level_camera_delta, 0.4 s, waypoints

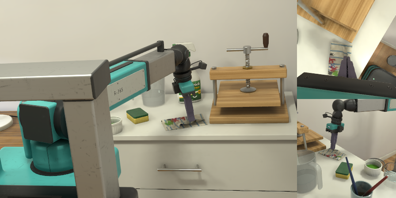R 102 710 1796, 12 99 12, 16 10 -98, 2. Camera 1565, -3 33 94, 100 9 0

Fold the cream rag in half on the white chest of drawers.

R497484505507499486499
